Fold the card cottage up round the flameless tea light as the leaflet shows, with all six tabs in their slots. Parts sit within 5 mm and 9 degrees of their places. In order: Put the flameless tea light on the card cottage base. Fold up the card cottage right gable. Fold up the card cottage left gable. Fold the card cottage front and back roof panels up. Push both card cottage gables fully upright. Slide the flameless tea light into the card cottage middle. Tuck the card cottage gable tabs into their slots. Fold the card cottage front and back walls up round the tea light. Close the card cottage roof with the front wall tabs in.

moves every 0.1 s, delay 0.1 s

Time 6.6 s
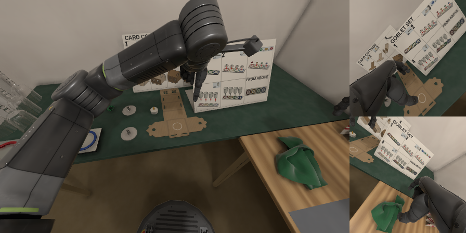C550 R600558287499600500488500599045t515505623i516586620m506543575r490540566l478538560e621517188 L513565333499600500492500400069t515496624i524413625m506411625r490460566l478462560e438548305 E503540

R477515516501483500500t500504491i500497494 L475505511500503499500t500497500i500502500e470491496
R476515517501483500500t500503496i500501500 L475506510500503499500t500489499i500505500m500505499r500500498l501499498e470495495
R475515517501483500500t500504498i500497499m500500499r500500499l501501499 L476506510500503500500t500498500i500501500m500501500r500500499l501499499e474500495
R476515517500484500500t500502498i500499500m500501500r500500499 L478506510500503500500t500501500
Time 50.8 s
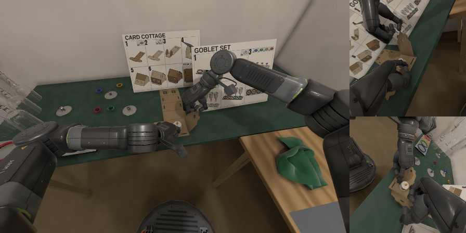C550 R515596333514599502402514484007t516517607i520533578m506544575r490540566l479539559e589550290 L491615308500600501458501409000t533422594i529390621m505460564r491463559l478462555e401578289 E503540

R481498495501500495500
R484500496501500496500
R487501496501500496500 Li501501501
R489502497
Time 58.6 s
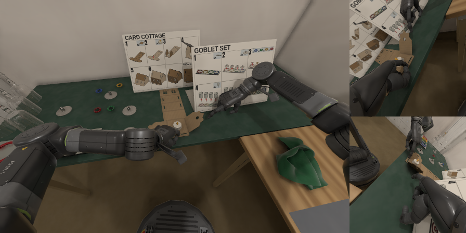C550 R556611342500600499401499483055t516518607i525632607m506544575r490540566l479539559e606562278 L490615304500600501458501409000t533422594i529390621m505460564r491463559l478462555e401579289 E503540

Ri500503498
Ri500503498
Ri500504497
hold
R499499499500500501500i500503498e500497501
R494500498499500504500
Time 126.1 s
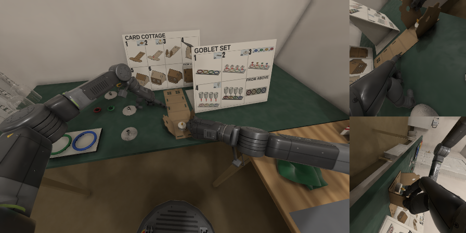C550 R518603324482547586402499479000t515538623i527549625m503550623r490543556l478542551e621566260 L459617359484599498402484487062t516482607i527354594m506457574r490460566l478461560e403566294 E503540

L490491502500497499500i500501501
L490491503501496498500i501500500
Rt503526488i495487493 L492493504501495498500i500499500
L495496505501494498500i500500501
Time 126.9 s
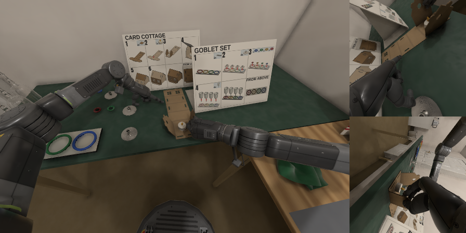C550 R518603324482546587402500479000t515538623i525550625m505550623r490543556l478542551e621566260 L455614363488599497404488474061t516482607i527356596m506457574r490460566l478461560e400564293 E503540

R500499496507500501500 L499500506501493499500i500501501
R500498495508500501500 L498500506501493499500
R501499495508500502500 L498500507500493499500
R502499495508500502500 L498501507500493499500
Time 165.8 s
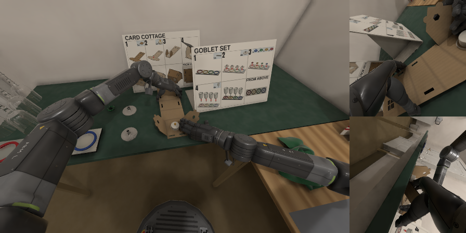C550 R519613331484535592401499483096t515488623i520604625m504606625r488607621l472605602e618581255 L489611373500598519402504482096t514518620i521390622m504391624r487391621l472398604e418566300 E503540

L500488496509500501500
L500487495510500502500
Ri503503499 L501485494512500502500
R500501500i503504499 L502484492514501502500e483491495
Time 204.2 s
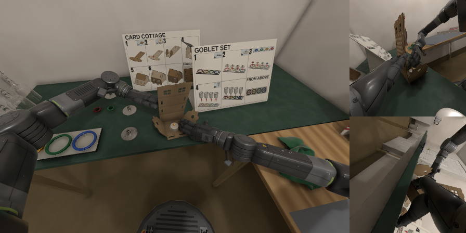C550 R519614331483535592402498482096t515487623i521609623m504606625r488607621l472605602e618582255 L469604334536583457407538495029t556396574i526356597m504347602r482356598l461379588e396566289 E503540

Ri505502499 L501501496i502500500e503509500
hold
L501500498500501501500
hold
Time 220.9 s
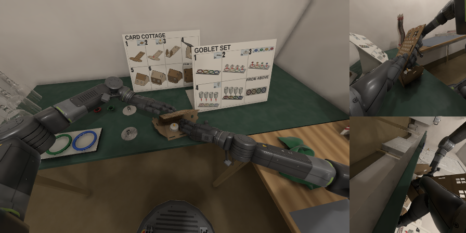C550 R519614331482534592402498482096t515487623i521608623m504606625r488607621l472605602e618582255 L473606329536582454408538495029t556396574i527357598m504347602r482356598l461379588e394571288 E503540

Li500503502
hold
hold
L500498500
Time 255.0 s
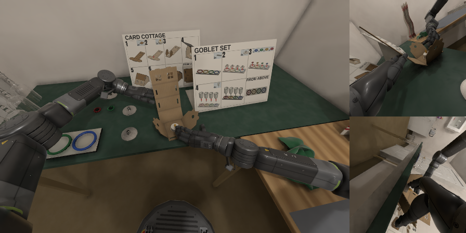C550 R514611322472532591404499471096t515488623i521604625m504606625r488607621l472605602e619580254 L463610354538591486407537494029t556396574i527357597m504347602r482356598l460379588e398569290 E503540

R496499503
R498499504
R499499503
R499499503
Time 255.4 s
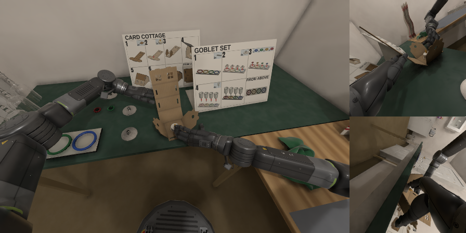C550 R513611324472532591404499471096t515488623i521604625m504606625r488607621l472605602e618581256 L463610354538591486407537494029t556396574i527357597m504347602r482356598l460379588e398569290 E503540

hold
hold
hold
hold
hold
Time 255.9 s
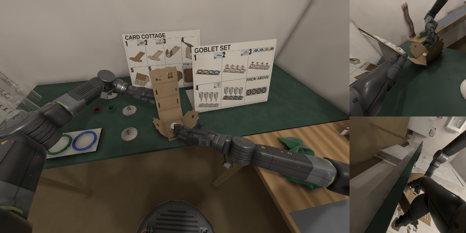C550 R512611324472532591404499471096t515488623i521604625m504606625r488607621l472605602e618581256 L463610354538591486407537494029t556396574i527357597m504347602r482356598l460379588e398569290 E503540

R501498495
R501498491
R502497486
R502497485
R500496485502500500500
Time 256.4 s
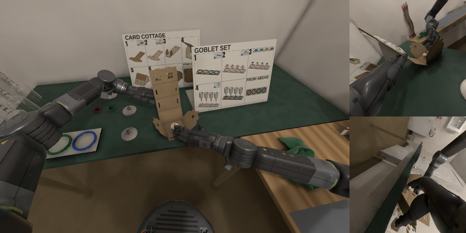C550 R513611321472532591404499471096t515488623i521604625m504606625r488607621l472605602e619581254 L463610354538591486407537494029t556396574i527357597m504347602r482356598l460379588e398569290 E503540

R497495486504500501500
R492494486505499502500
R489494488505499502500
R486493490505499501500e493510503
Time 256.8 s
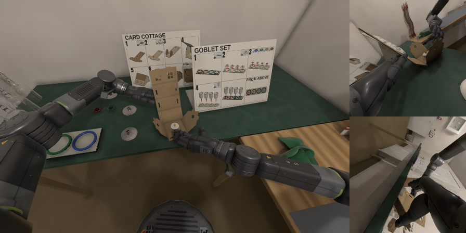C550 R512609316472528592404499471096t515488623i521604625m504606625r488607621l472605602e619584251 L463610354538591486407537494029t556396574i527357597m504347602r482356598l460379588e398569290 E503540

R485493492504499501500
R486493494503500501500
R489495495502500501500
hold
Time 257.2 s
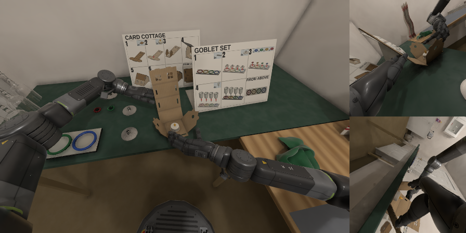C550 R506607313470522593405500470096t515488623i521604625m504606625r488607621l472605602e616588253 L463610354538591486407537494029t556396574i527357597m504347602r482356598l460379588e398569290 E503540

R498498498
hold
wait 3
Ri499502499m500496500
Ri497502499m500477497r500484502l501495503
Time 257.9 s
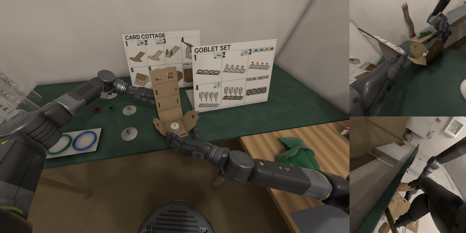C550 R505606313470521593405499469096t515488623i521604625m504606625r488607621l472605602e616589253 L463610354538591486407537494029t556396574i527357597m504347602r482356598l460379588e398569290 E503540

Ri496502499m500450480r500457492l503472507
Ri495502499m502445457r502438465l507442492
Ri497502499m502465457r502453447l506441463
Rm502487474r502478456l503465454
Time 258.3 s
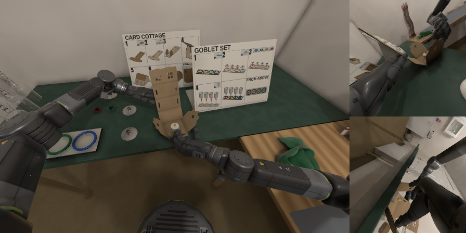C550 R505606313470521593405500470073t515488623i516605624m506546586r489543589l478546594e616589253 L463610354538591486407537494029t556396574i527357597m504347602r482356598l460379588e398569290 E503540

Rm500497491l500494468
Rm500499495r500500494l500501488
Rr500500498l501500497
Ri505505498r500501498l501500497
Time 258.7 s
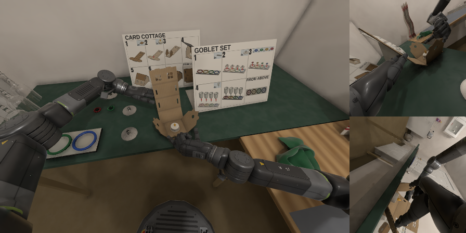C550 R505606313470522593405500470072t515488623i515606624m506543576r490540568l478539562e616589253 L463610354538591486407537494029t556396574i527357597m504347602r482356598l460379588e398569290 E503540

Rt499490496i507505498
Rt499485493i507505498r500500499
Rt499485493i504506498
Rt499490494
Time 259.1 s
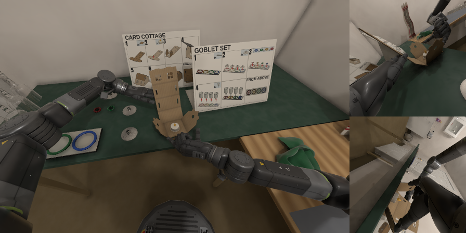C550 R505606313470522593405500470086t514474617i523608624m506543575r490540566l478539560e616589253 L463610354538591486407537494029t556396574i527357597m504347602r482356598l460379588e398569290 E503540

hold
Ri501505497
Ri501505498
Ri500505497
Ri500505497
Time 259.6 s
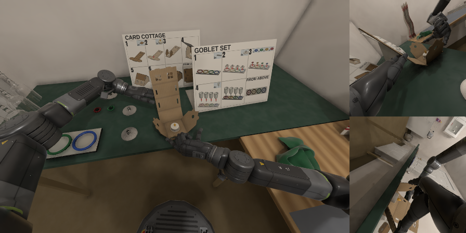C550 R505606313470522593405500470094t513469614i524613621m506543575r490540566l478539560e616589253 L463610354538591486407537494029t556396574i527357597m504347602r482356598l460379588e398569290 E503540

Ri500505497
Ri501508495
Ri501509494
Ri501508494
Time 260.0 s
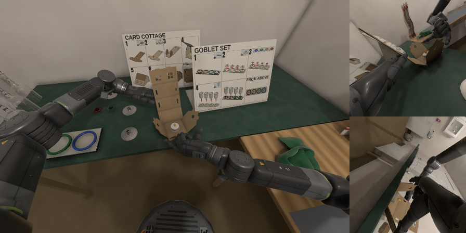C550 R505606313470521593405500470096t513469614i524620617m506543575r490540566l478539560e616589253 L463610354538591486407537494029t556396574i527357597m504347602r482356598l460379588e398569290 E503540

Ri501509493
Ri501510492e501490507
Ri501510491e502483512
Ri501509491e502480515
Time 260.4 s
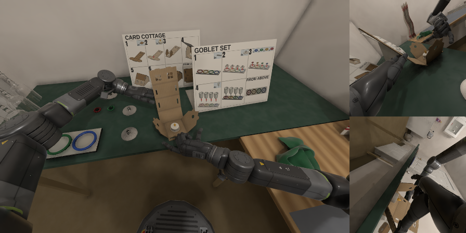C550 R505606313470522593405499469096t513469614i525632608m506543575r490540566l478539560e616588254 L463610354538591486407537494029t556396574i527357597m504347602r482356598l460379588e398569290 E503540

Ri501506494e501481514
Re500481515
hold
hold
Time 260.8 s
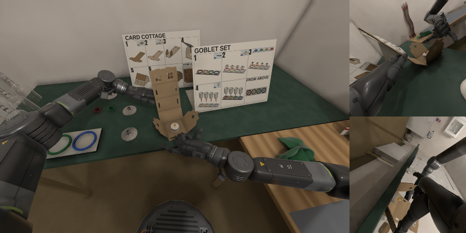C550 R505606313470521593405500470096t513469614i526641599m506543575r490540566l478539560e616580259 L463610354538591486407537494029t556396574i527357597m504347602r482356598l460379588e398569290 E503540

hold
R500499501
R500499504500500501500
R501500507499500502500
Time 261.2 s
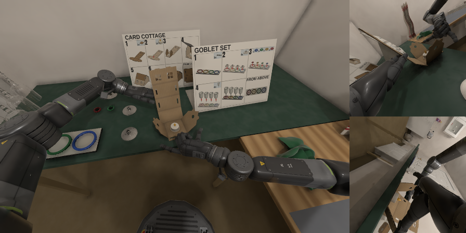C550 R505606313470521593405499470096t513469614i527641599m506543575r490540566l478539560e616579260 L463610354538591486407537494029t556396574i527357597m504347602r482356598l460379588e398569290 E503540

R501501509499500503500
R501501510499500503500
R499500510e497502502
R498500510500500502500e496500505
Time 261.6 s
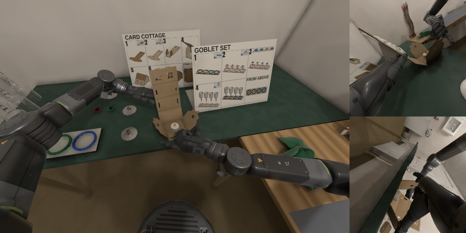C550 R505607317469522593405495470096t513469614i527641599m506543575r490540566l478539560e616581260 L463610354538591486407537494029t556396574i527357597m504347602r482356598l460379588e398569290 E503540

R496499510500501501500e495500507
R496499509e494501508
R496497508500502500500
R496498505500502500500
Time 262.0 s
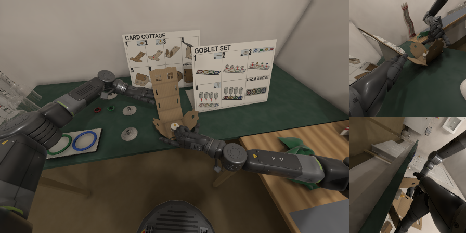C550 R503607322470522593404494471096t513469614i527641599m506543575r490540566l478539560e614581263 L463611354538591485407537494029t556396574i527357597m504347602r482356598l460379588e398569291 E503540

R494499502500503500500
R494499500
R496499499500502500500
R498499499
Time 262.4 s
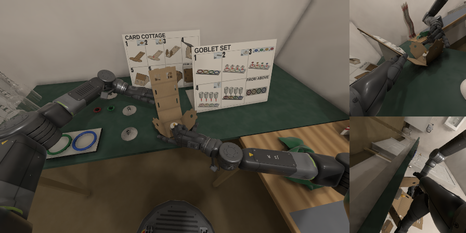C550 R501607322473522594404494474096t513469614i527641599m506543575r490540566l478539560e611582265 L463610354538591486407537494029t556396574i527357597m504347602r482356598l460379588e398569290 E503540

hold
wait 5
R501498499
hold
hold
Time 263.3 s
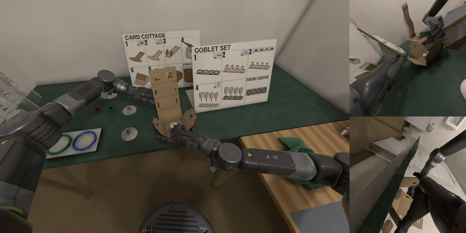C550 R501607322474522594403494474096t513469614i527641599m506543575r490540566l478539560e611582265 L463610354538591486407537494029t556396574i527357597m504347602r482356598l460379588e398569290 E503540

hold
R499499501t502521510i495489511
R498498501501499499500i489462525
R497498500
R498498499501498499500t501508503i494472514
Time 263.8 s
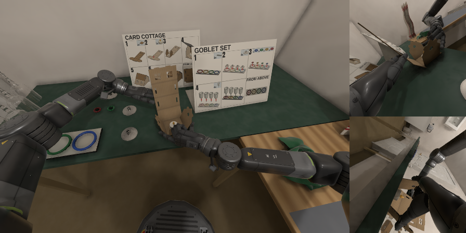C550 R501606323473521594404495474081t515486622i518620617m506543575r490540566l478539560e611582265 L463610354538591486407537494029t556396574i526357597m504347602r482356598l460379588e398569290 E503540

R498498499500498499500t500510503i499486505m500500498r500500499l501500499
R499498499500498499500t500510503m500500497r500500497l501500497
R498498499500498499500t499512502i500492502m500500497
R498498498500498499500t499506501i500496501m500500497r500500497l501500497
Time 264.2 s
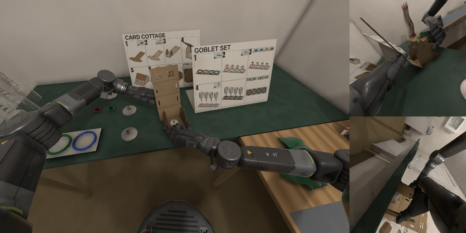C550 R500606322471522593404496471061t515496625i516600626m506543572r490540564l479539558e611580266 L463610354538591486407537494029t556396574i526357597m504347602r482356598l460379588e398569290 E503540

R499498499500498499500t498501500i500499501m500500497r500500497l500500498
R499498499501498500500t499498499m500500497l500501498
R499499499501498500500t500498499r500501499
R499499498500498499500i500501500m501500500l500501500
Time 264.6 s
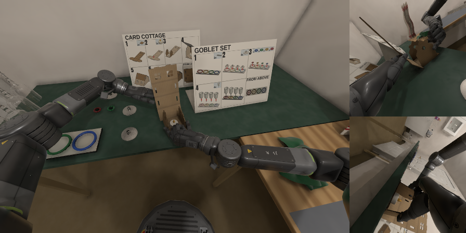C550 R499606322469521593405497469058t514498625i516597626m506544569r490540561l479540555e611579267 L463610354538591486407537494029t556396574i526357597m504347602r482356598l460379588e398569290 E503540

R500498498500498499500t501498500m500500502r500501502l500500501
R500498498500498499500l500499502
R500498498500498499500m500500502r500500502
R499498498501497499500m500500502r500500502l501500502
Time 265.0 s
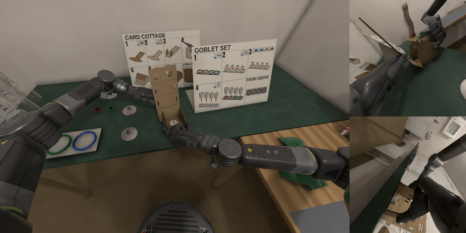C550 R499606322467522592406498466062t515495625i515599626m506543570r490541562l478540556e611578267 L463610354538591486407537494029t556396574i526357597m504347602r482356598l460379588e398569290 E503540

R500498497t500500499
R501499497500498500500
R501499497m500500501l500500501
R500499498500499500500
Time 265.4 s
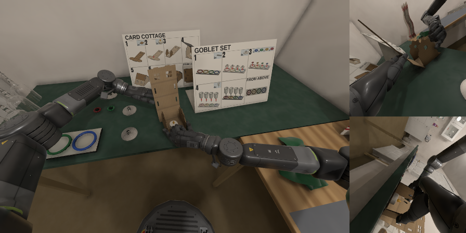C550 R499605321464522591407499463062t515495624i515600626m506543572r490541564l479540558e612577267 L463610354538591486407537494029t556396574i526357597m504347602r482356598l460379588e398569290 E503540

Rr500500501
Rt500500501
hold
hold
